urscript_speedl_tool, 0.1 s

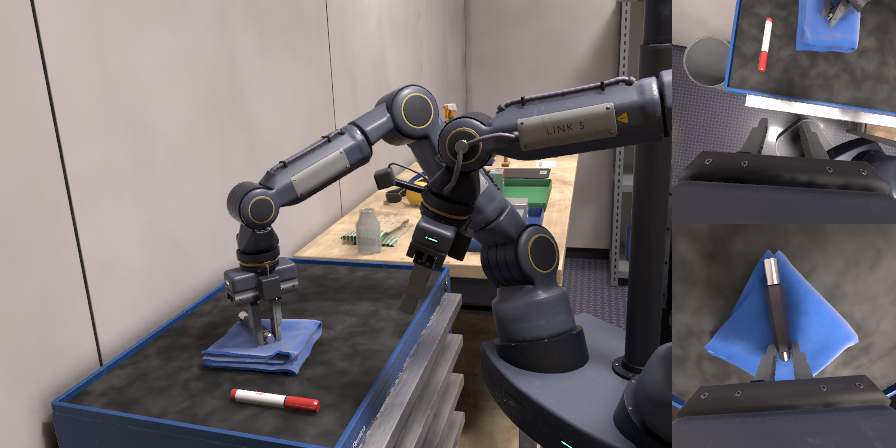R -149 459 990, 0 100 0, 88 0 47, 21. L 79 336 817, -34 93 11, 30 0 95, 46. Camera 491, -2 27 96, 100 7 0

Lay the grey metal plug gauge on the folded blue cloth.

speedl(in_tool([0.000, -0.001, -0.009, -0.02, -0.01, -0.01]), a=5) # right
rq_move(139) # right
speedl(in_tool([0.000, 0.000, 0.000, 0.00, 0.00, 0.00]), a=5) # left
rq_move(149) # left
